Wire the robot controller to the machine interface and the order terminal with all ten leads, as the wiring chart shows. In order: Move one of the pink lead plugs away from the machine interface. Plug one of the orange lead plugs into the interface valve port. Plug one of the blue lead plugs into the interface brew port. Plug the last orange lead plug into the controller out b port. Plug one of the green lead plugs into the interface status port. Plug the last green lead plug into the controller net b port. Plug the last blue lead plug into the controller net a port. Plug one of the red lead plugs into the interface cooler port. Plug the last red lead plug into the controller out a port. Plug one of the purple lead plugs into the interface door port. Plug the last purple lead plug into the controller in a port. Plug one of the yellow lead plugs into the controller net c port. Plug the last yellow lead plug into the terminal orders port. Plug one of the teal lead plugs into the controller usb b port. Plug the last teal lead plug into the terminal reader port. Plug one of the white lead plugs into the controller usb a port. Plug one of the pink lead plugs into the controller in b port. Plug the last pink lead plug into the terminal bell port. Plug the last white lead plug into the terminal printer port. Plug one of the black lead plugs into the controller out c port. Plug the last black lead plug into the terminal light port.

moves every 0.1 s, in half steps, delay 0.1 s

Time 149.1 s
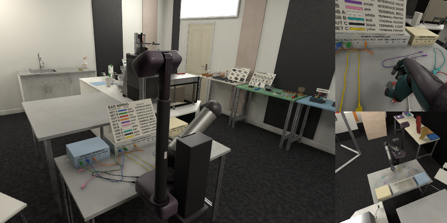C521 R501708590454588493483499598011t517529607i517565608m506544574r490540566l479539560e579606519

R557522506500452500500e598676440
R551528504499444502500e555642472
R541528501498442504500
R532526502499444502500
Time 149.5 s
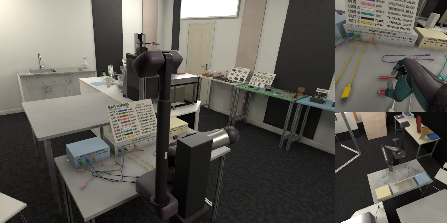C521 R512712591458588480455499589011t517529607i517565608m506544574r490540566l479539560e592634511

R523524502498456499500
R515518500498468499500
R507510499498482499500
hold
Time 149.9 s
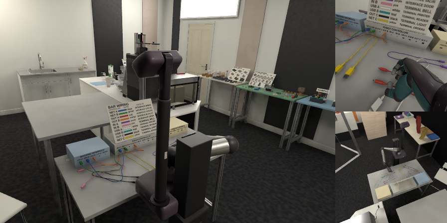C521 R516716591464588469433499575011t517529607i517565608m506544574r490540566l479539560e593643515

R498500499
hold
hold
hold
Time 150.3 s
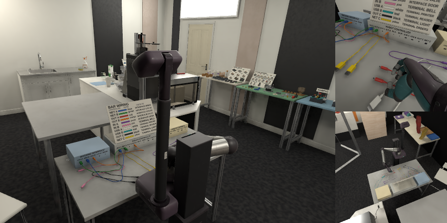C521 R516716591465588468432500573011t517529607i517565608m506544574r490540566l479539560e592643515

hold
R496500498
R495500497
hold
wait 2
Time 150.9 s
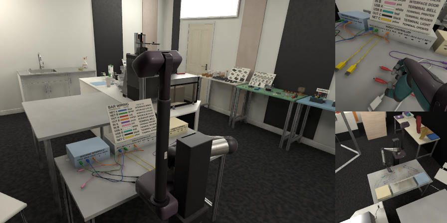C521 R516716591465588468432500573011t517529607i517565608m506544574r490540566l479539560e592643515

R491500487
R481502474501498498500
R471510462
R467520461500498500500
R474534470500498500500e503520497
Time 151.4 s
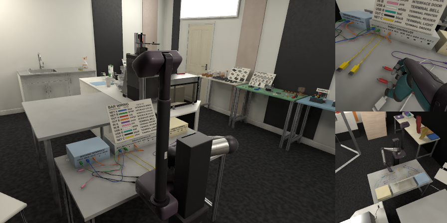C521 R513717587466588468431500573011t517529607i517565608m506544574r490540566l479539560e593642514

R483542483e501532503
R492540494e499530506
R496530498e499520506
R498512499e499506502
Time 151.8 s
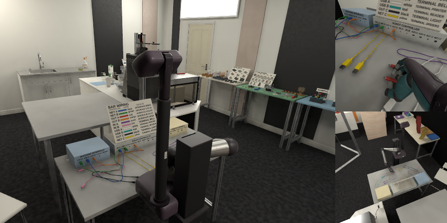C521 R510724584466588467431500572011t517529607i517565608m506544574r490540566l479539560e593647515

Re498502504
hold
hold
hold
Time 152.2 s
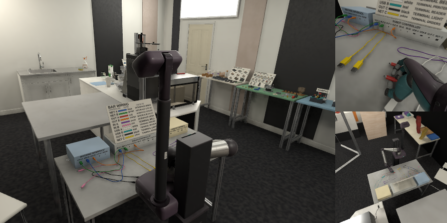C521 R510725584466588467431500572011t517529607i517565608m506544574r490540566l479539560e593647515

R499502497t500504500i500495500
hold
Ri501495500
Rt500502500i501495500
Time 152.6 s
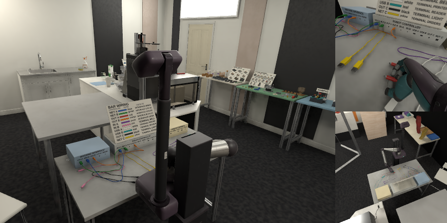C521 R510726584466588468431500572006t518532606i518561608m506544574r490540566l479539560e593647515

Rt500502500i501495500
Ri501495500
Rt500499500i500499500
Rt500505497i501495497m500500498r500500499l500500499
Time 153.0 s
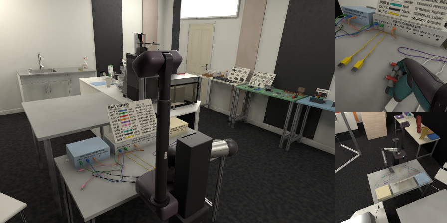C521 R510726584466588468431500572002t518533607i519557608m506544574r490540566l479539560e593647515

Rt501512494i502489493m500500497r500500497l501500497
Rt502518490i503484489m500500497
Rt501512494i501488493m500500497r500500497
Rt500508496i499492496m500500497r500500497l501500497
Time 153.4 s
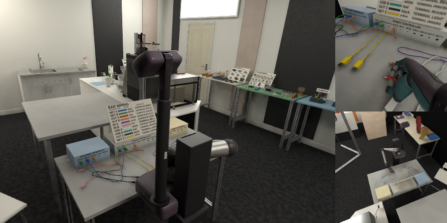C521 R510726584466588468431500572000t518535606i520556607m506544571r490540563l479539557e593647515

R498496499t500507497m500500497
R496492498m500500497r500500497
R496486498t501507497m500500497r500501497l500500498
R496480498
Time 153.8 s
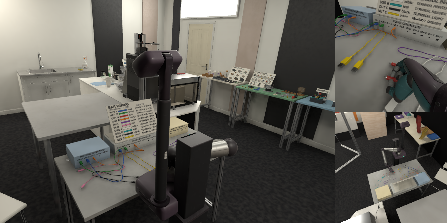C521 R510725584466588468431500572000t517535606i519556608m507544568r490540560l479539555e593646515

R499474497m500500497r500501497l500501498
R499470497
R499472497
R498480499m500501498r500501499l500501499
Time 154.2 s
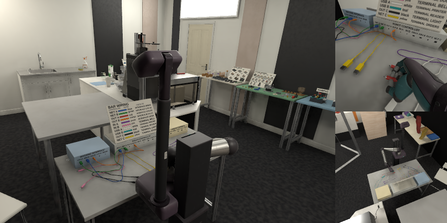C521 R510721583466588468431500572000t517535606i519556608m507544564r490541557l479540552e593643514

R498488499
hold
Rr499501499l500501499
hold
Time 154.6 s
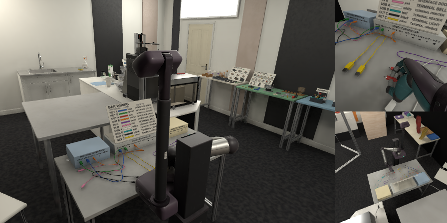C521 R510719583466588467431500572001t517535606i519556608m507545563r490542556l478542551e593642514

hold
R501490503496502505500
R502476505490504511500
R504456511482508520500
R505440513477510527500
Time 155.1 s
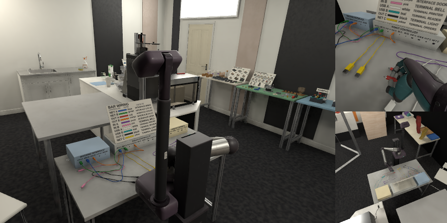C521 R510716584462586465432500573001t517535606i519556608m507545563r490542556l478542551e593643513

R511426518471514535500
R514416522468516540500e504532491
R514406526469520543500
R512402527468520545500t502509495i502491495r500501500
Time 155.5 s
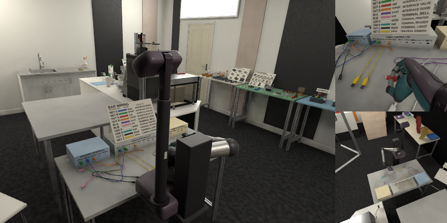C521 R511702587442568455439500579001t517535606i519556608m507545563r490542556l478542551e594647512

R509396528471522544500t501511494i502489494
R509394528472524546500t502513493i503488493
R512384532475526546500t502514492i503486491
R515378534476528546500t502516491i503485490e484374506
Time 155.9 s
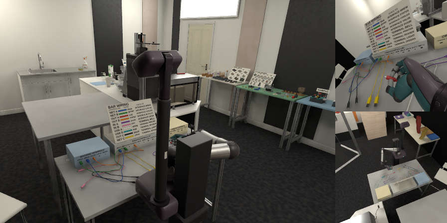C521 R512682593420540455451500587000t518535606i519556608m507545563r490543556l478542551e594647510

R517370534479530545500t502517490e473342505
R518366537482532544500i504484490e464348501
R517362534485532542500e462374491
R513360530489530537500e455378488
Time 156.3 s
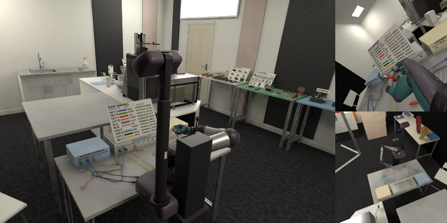C521 R515657600406511468467500595000t518535606i519556608m507545563r490543556l478542551e589620510

R509356524491528533500e441372484
R509354519495528531500e428370480
R511352518497526525500e420376478
R511352518499524522500e416388477
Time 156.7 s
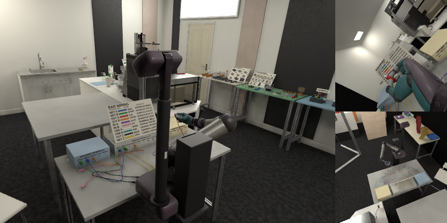C521 R517631605402490485484500599000t518535606i519556608m507545563r490543556l478542551e577598507

R509352518498522519500e412398475
R505352518498522519500e404406475
R502352519499520517500e388408481
R500352520500520515500e373414490
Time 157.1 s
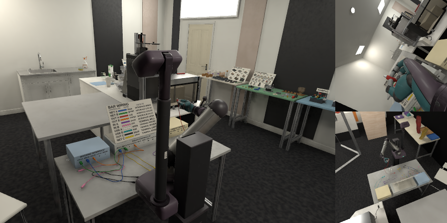C521 R519604609402479499498500600000t518535606i519556608m507545563r490543556l478542551e560580502

R500348520502520514500e366424493
R502346519502520514500e371440493
R506344516503518512500e382454494
R508342510501518512500e403466490
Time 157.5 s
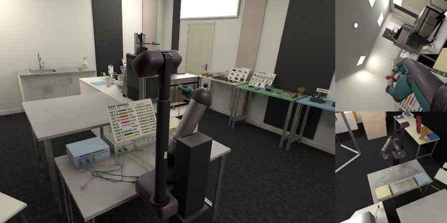C521 R520577614405471510511500599000t518535606i519556608m507545563r490543556l478542551e537568501

R508340506502518510500
R510342502502518510500
R509356504502516510500t501514492i503485490
R505374509501514507500t502515491i504485489
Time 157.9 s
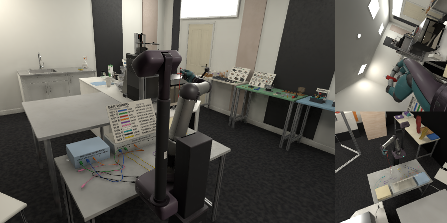C521 R522548616408466520521500598000t518535606i519556608m507545563r490543556l478542551e527564498

R502404510502512505500t502516490i504484488
R501428507
R498460504501506503500t502516491
R499482502t501512494i503487492r500500499
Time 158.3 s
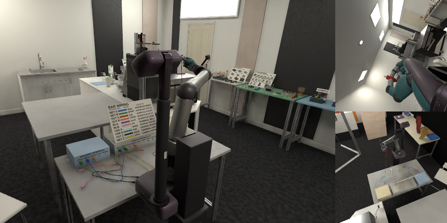C521 R522531618410463525527500596000t518535606i519556608m507545563r490543556l478542551e525564498

Rt500507496i502491494m500501499
Rt500506497i502492495
hold
hold
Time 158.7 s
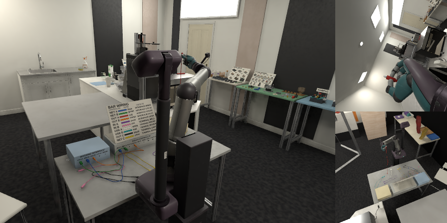C521 R522530618411463526528500596001t518535606i519556608m507546562r490543555l478542551e525564498

hold
hold
hold
hold
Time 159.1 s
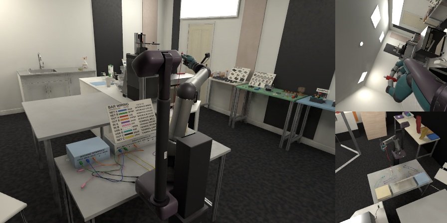C521 R522530618411462526528500596001t517534606i520555608m507546562r490543555l478542551e525564498

hold
hold
hold
hold
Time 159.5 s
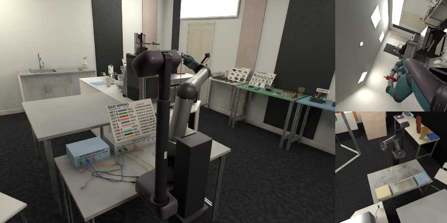C521 R522530618411463526528500596001t517535606i520555608m507546562r490543555l478542551e525564498

hold
hold
hold
hold
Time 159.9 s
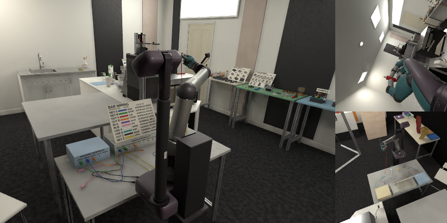C521 R522530618411463526528500596001t517535606i520555608m507546562r490543555l478542551e525564498

hold
hold
hold
hold
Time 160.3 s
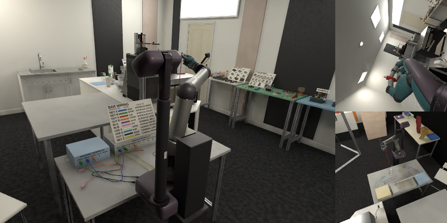C521 R522530618411463526528500596001t517535606i520555608m507546562r490543555l478542551e525564498

hold
R492500494499496497500t502507496m500499501
R483504490497492492500
R472506485496486485500
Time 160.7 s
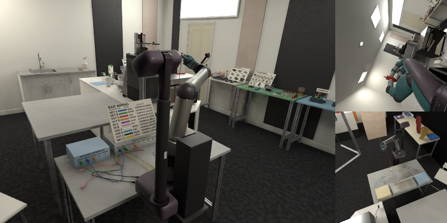C521 R521530618410463525527500596001t518535606i520555608m507545562r490543555l478542551e525564498

R465508481495484478500
R460510477496480476500
R456512475497480474500
R451512473497478474500
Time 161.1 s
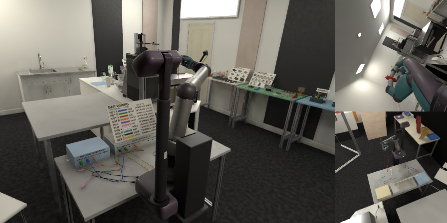C521 R515533614404476516517500599001t518534606i520555608m507545563r490543555l478542551e525564499

R447512471497478472500
R443514467497474468500
R437516464500472462500
R432520462501468459500t501508496
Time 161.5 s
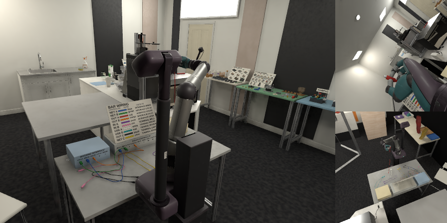C521 R505536608400494502502500600001t518534606i520555608m507545563r490543555l478542551e526565500

R429522463503468460500t501510495i501490494
R433522464504470462500t501508496i501492495
R438518467504474467500t501510495i501490494
R449512472505478471500t501508496i501492495
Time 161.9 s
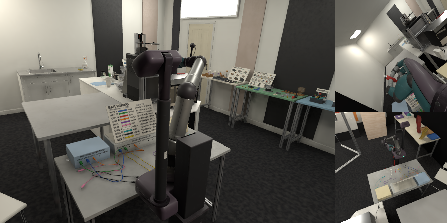C521 R493541601403518484483500599001t518535606i519555608m507545563r490543555l478542551e526565503

R460508477504482478500t501507497
R467506480504484482500i502493496
R469508481506486483500
R469520481505486485500
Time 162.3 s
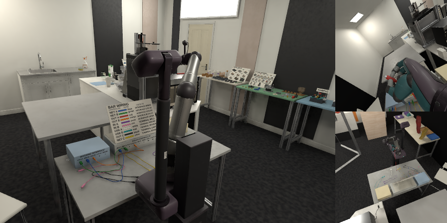C521 R485543597409532474472500596001t518535606i519555608m507545563r490543555l478542551e525566505

R471536482504488486500
R477556487504492491500
R481568489503494493500
R464568483
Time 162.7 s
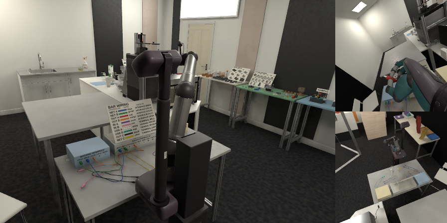C521 R481551594413539469466500594001t518534606i520555608m507545563r490543555l478542551e523565503

R439562474t501509496i501491494
R408560466t501511495i501489493
R388566461t502513493i501488491
R380576460t502515492i501486490
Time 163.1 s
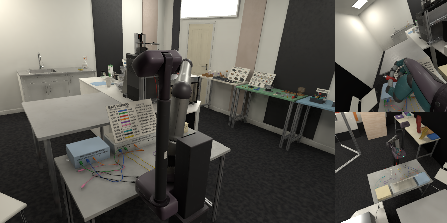C521 R469563590414540468465500594000t518535606i520555608m507545563r490543555l478542551e516563494

R381582458501500498500t502516491i503485490
R384586455t502517490i504484489
R384590451502502496500
R386594447
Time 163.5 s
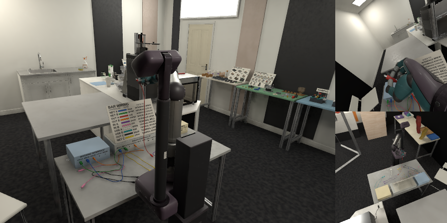C521 R447578582414541468465500594000t518535606i519555608m507545563r490543555l478542551e509562485

R390596447502502496500e477504465
R395598451500502496500e487502481
R397600457501502494500e498502495
R403610462500506491500e509500509
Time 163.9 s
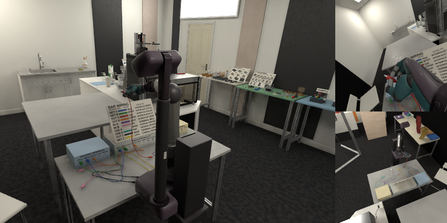C521 R427595573415543469465500594000t518535606i519555608m507545563r490543555l478542551e506563481

R411620463500512491500e518498524
R425626467499518488500
R437626473497522488500
R458602481497522488500
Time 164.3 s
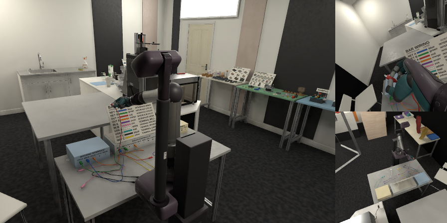C521 R411617567416548475472502596000t518535606i519555608m507545563r490543555l478542551e510562488

R476574489495518491500
R486552491496514494500
R490546493496512494500t501514492i503486490
R490544493498510495500t500510495i502490493m500501499
